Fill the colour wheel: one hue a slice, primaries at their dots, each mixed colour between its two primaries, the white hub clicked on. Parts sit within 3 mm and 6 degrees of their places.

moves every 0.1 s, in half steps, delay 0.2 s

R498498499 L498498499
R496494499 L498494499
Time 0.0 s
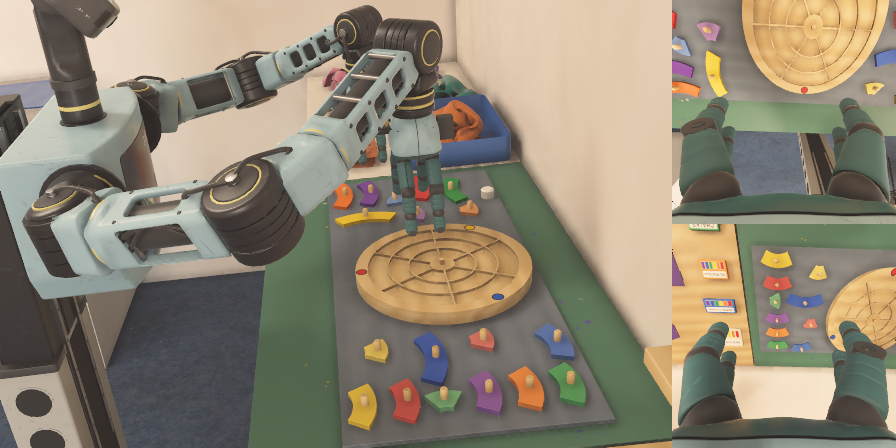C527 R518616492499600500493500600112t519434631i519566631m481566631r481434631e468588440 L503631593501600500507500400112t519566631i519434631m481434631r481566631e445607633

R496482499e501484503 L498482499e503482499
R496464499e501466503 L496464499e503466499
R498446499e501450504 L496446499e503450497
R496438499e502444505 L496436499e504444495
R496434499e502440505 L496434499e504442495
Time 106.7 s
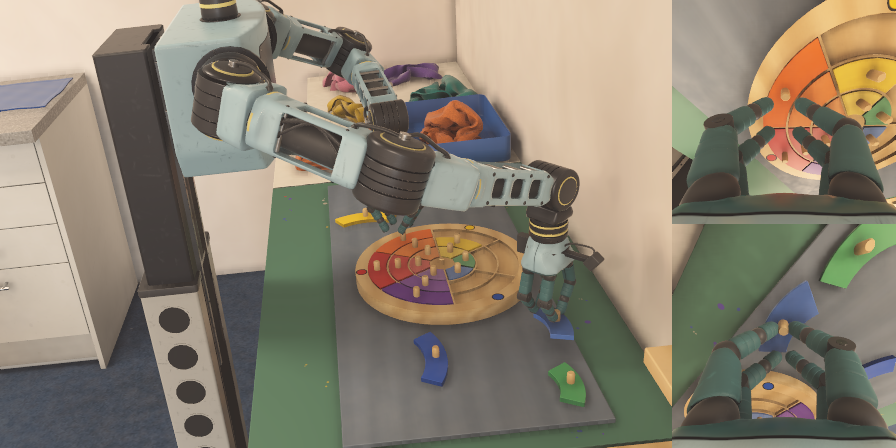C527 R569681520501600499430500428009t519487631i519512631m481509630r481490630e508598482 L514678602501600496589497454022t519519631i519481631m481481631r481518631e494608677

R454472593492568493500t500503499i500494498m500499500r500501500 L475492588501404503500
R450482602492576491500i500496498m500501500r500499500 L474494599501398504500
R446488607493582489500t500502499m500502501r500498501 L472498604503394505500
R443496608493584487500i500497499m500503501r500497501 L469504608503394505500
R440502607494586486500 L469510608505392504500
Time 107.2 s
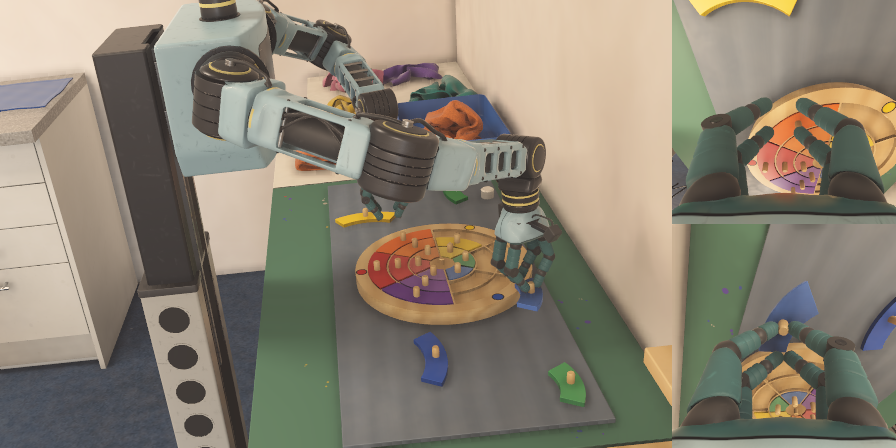C527 R562675535504600494408501460008t519487631i519512632m481507629r481492629e511595484 L509677617502600497600498509023t519520631i519480631m481481631r481519631e482605689

R442508599497582484500m500501500r500499500 L469520601505398504500
R449512591498574485500i500494498m500499500r500501500 L472528592505408504500
R458514575498560487500t500503499i500493497m500498499r500503499 L474534576503426503500
R468514555499546491500t500504499m500497499 L482534557503446503500
R479510535500530494500 L489526536502466501500
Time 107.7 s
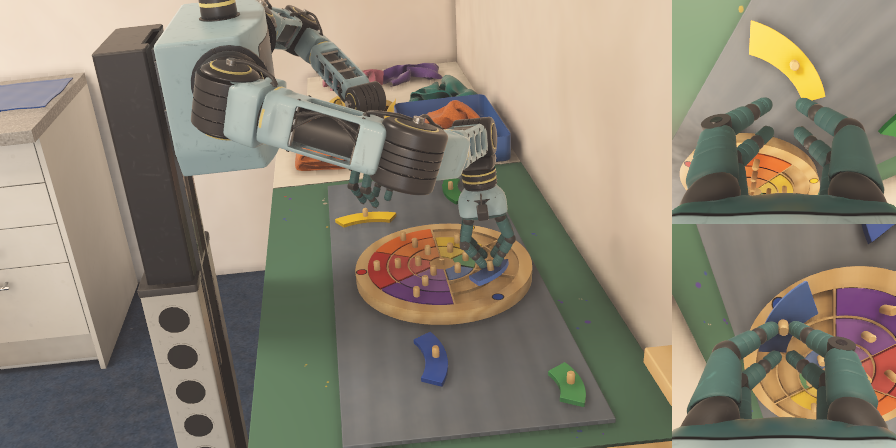C527 R551675556508599486402510517009t519487631i519512632m481509630r481490630e515599496 L504679638500600499568500574023t519520631i519480631m481481631r481519631e465598699

R486506517 L492514519
Rt500503499i500495498m500501500
Ri500496498r500499500
Ri500496499r500498501
Rt500502500m500501501 L499500497
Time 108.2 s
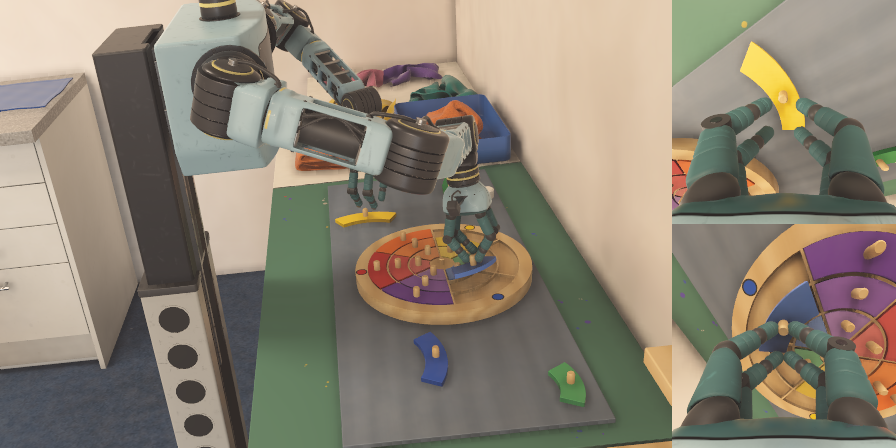C527 R547677564509598483408515537008t519487631i519511631m481507629r481492629e516602503 L501684646500600500547500588023t519520631i519480631m481481631r481519631e460595701

Rt500502499
Ri500495498
R499500497i500496498m500501500
R499500496i500497499r500499500
hold
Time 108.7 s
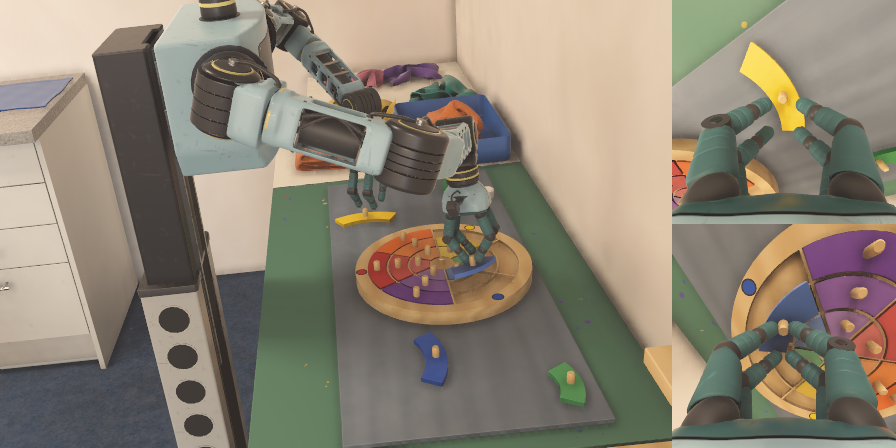C527 R547677564509598483408515537009t519487631i519512632m481509630r481490630e516602503 L501685646500600500547500588023t519520631i519480631m481481631r481519631e460595701

Rt500503499i500495498m500499499r500501499
Rt500504499i500493497m500497499r500503499
Ri500492497
Rt500505499m500497499r500503499
R497502497 L499500497
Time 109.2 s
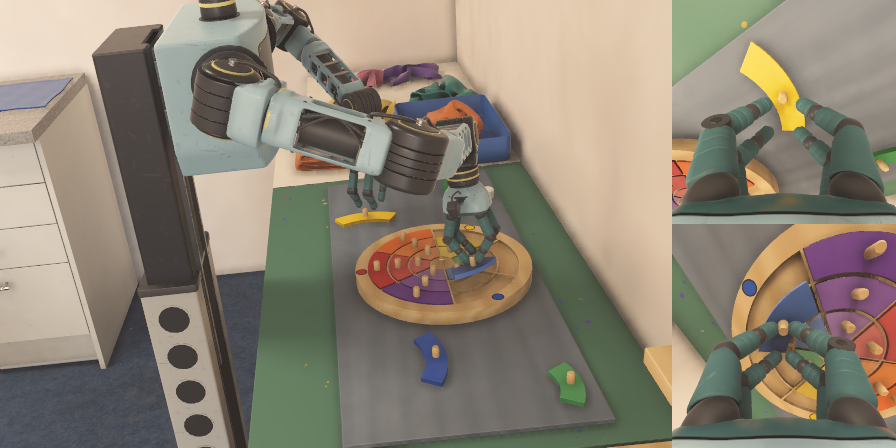C527 R547678563509598484408515537008t519487631i519512631m481509630r481490630e516602503 L501685646500600500547500588023t519520631i519480631m481481631r481519631e460595701

R496516499500502500500t500504499i500494498m500499500r500501500 L499512496
R496530499502504501500t500503499i500495498m500501500r500499500 L502526494
R498534499t500502499i500496499m500502501r500498501 L502532494
R496530499i500497499m500503501r500497501 L501528496
R495520503t500501499 L501520498500500500500
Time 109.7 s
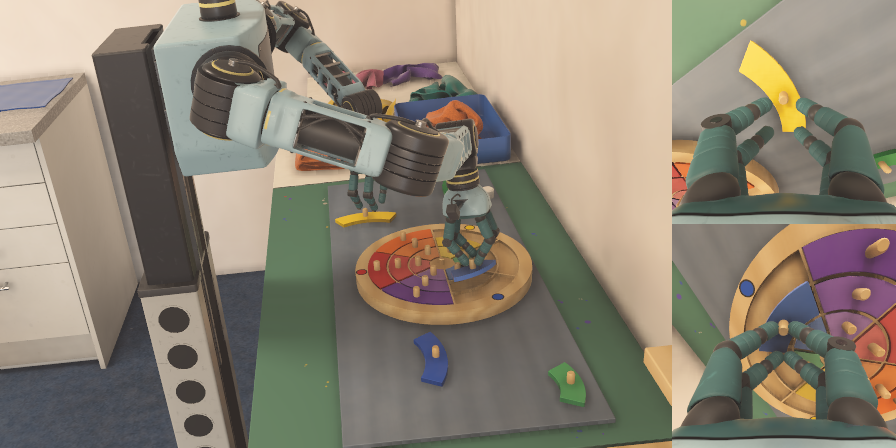C527 R547680563509598484409515538008t519488631i519512631m481507629r481492630e515603503 L501686646500600501547500588023t519520631i519480631m481481631r481519631e461596701

R494512505 Lt500496500i500504500m500505500r500496500
R491506508i500497499 L498506499
R491504508502500501500t500503499i500495498m500499499r500501499 Li500504500m500505499r500496500
R495502503509500505500t500505499i500493498m500496499r500504499 Lt500496500i500504500m500505499r500496500
R499500497518500510500i500492496m500496498r500504498 L501500498t500496500i500504500m500503500r500496500
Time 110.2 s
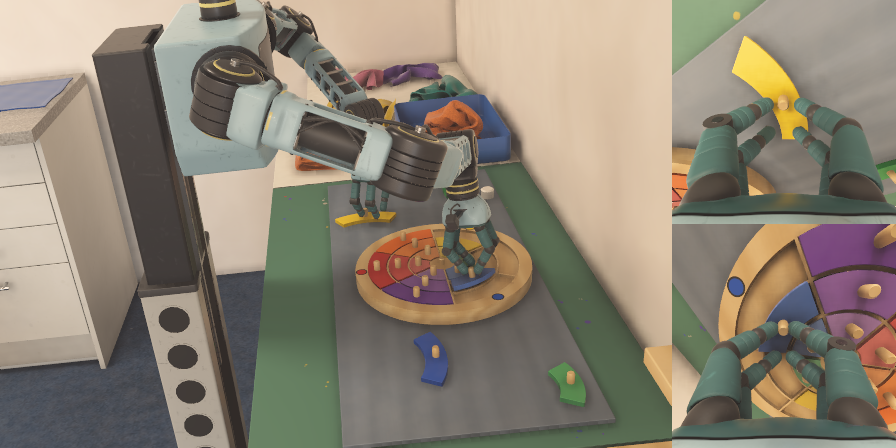C527 R546684564509598484409514539009t519487631i519512631m481510630r481489630e515605504 L502691646499600500547500588018t519517631i519482631m481483631r481517631e462599700

R502500492525500514500i500492497m500496499r500504499 Lt500501500i500501500m500501500r500499500
R503500490525500514500i500493497m500499499r500501499 L501496496t500495498i500509497m500509497r500491497
R503502490t500503498i500495498m500501500r500499500 L499488497t500489495i500518492m500518492r500482492
R500504494507500504500t500502499i500497499 L499480497t500484493i500523488m500523488r500477488
Rt500501500i500499500m500500501r500500501 L498468499t500486494m500517491r500483491
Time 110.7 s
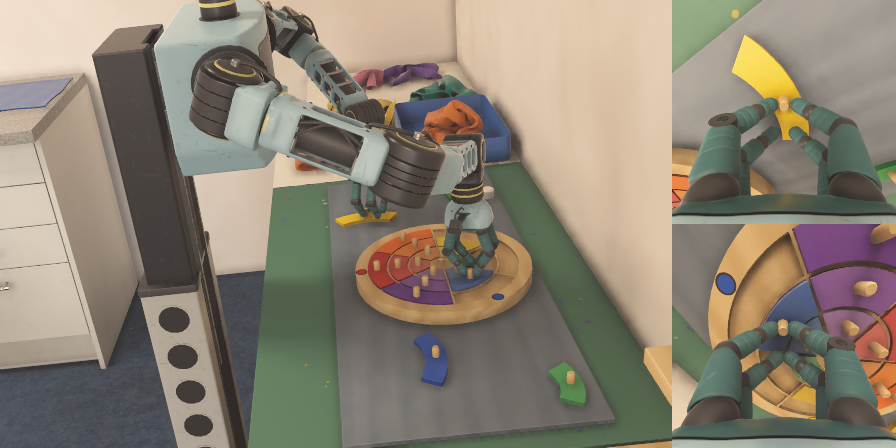C527 R546685565502600495408504540008t519487631i519511631m481507629r481492629e514606500 L502691646499600500547500588011t519514630i519487630m481488630r481513630e462599700

Rt500499500i500501500m500501500r500499500 L498460499t500488495i500519490m500515492r500485492
R498494499t500497500i500503500m500503500r500497500 L498458499i500518491m500513493r500487493
R498486499t500495500i500505500m500505500r500495500 L498464499t500489496i500517492m500512494r500488494
R500470500 L498476499t500490496
R500460500t500498500m500505501r500496501 Li500516492m500511494r500489494
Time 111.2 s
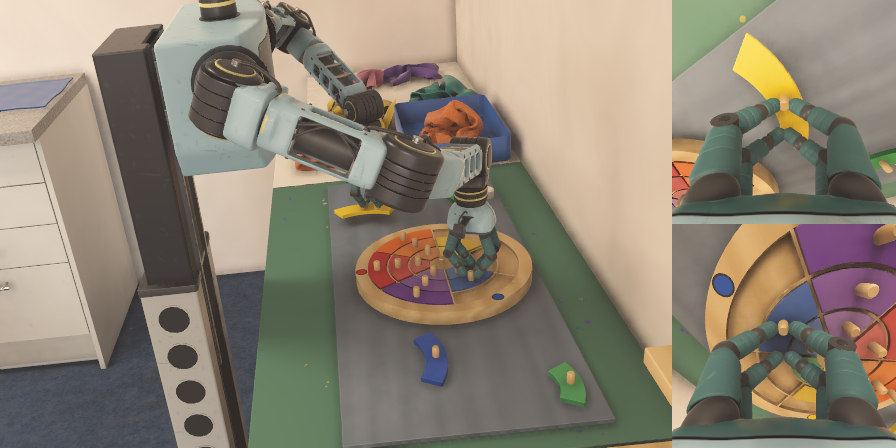C527 R546685564500600498408501540011t519486631i519513631m481508629r481491629e513607499 L502685646500600500547500588006t519512630i519489630m481495628r481506628e461596701

R498466499m500505501r500496501 Li500515493m500511495r500489495
R499478497r500496501 Lt500491496m500510495r500490495
Rm500503501 Lt500491497i500514494
Rm500502501 Lm500509496r500491496
Rm500502501
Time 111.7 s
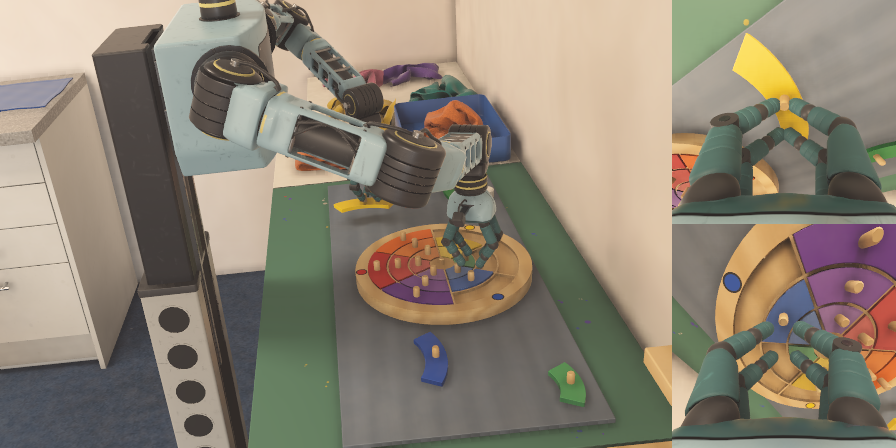C527 R546679564500600498408501540019t519482631i519517632m481515630r481485630e514604498 L502682646499600500547500588006t519512630i519489630m481495628r481506628e460595701

Lt500492497i500513494r500492496
Lt500493497i500512495m500507497r500492497
Li500511495r500493497
L499498496t500494497m500506497r500494497
Lt500494498i500510496
Lm500505497r500495497
Li500511496m500506497r500494497
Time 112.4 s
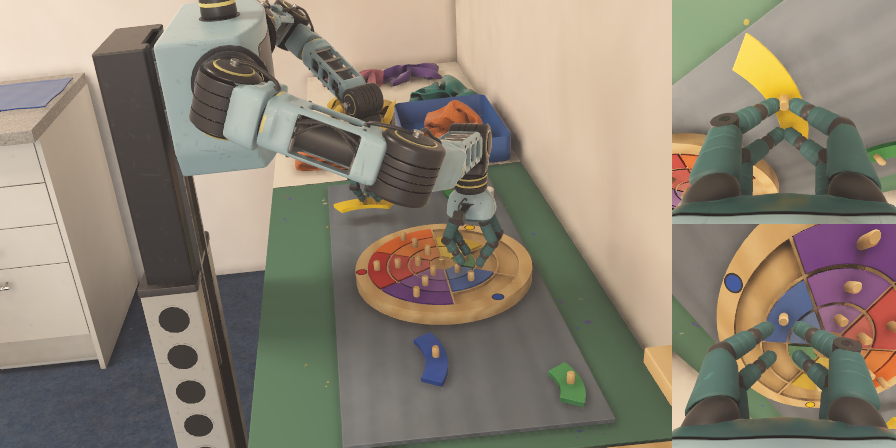C527 R546679564500600498408501540019t519482631i519517632m481517631r481483631e514604498 L502682646499600500547500588007t519512630i519489630m481495629r481507629e460595701

hold
hold
R505496476500492500500t500498500i500502500m500502500r500497501 L510484488502504501500
R513492452500482500500 L524472476503508499500
R525490420500470500500m500502500 L544460459505514497500i500509496m500505498r500495498e551514484
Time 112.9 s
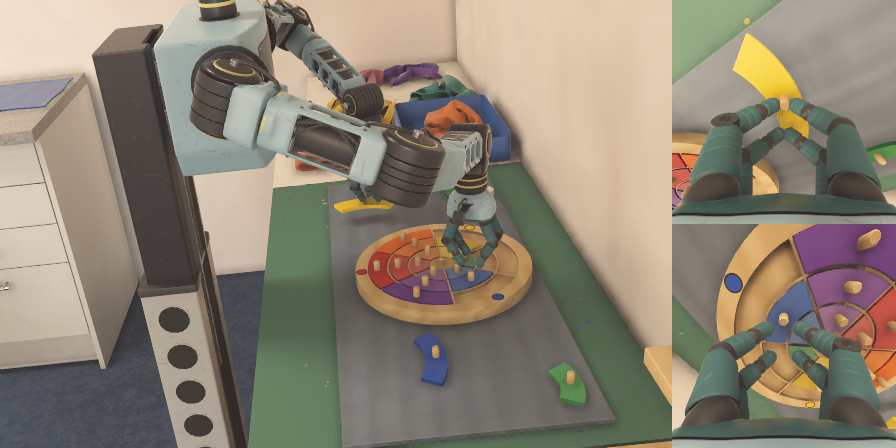C527 R546679564500600498408501539019t519482631i519517632m481517631r481483631e514604498 L502682646499600500547500588007t519512630i519489630m481495628r481507628e460595701

R532490397500460500500r500499500 L560460443505518497500
R538492378500452500500e476470428 L574468429508522496500
R540494366500448500500 L584478419508526496500
R540496357500446500500 L590486413508528494500t500495498m500504498r500496498
R539498355500446500500 L592490411510528495500i500509496
